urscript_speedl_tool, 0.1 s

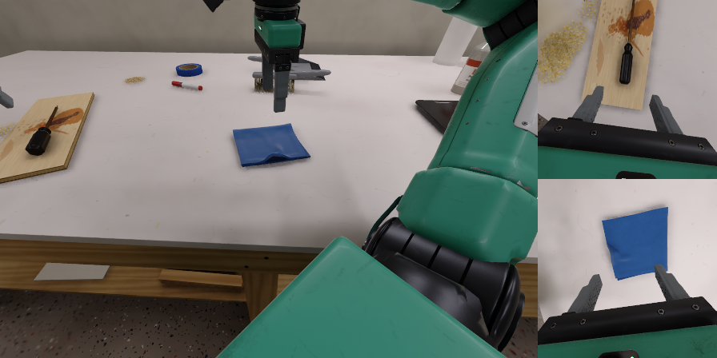R 9 158 416, -2 100 9, -24 -10 97, 80. L -503 154 357, -22 85 48, 91 0 41, 70. Camera 306, 0 68 74, 100 0 0

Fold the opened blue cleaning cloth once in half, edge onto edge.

speedl(in_tool([0.008, -0.025, 0.141, 0.16, 0.04, 0.00]), a=5) # right
rq_move(155) # right
speedl(in_tool([0.000, 0.000, 0.000, 0.00, 0.00, 0.00]), a=5) # left
rq_move(92) # left
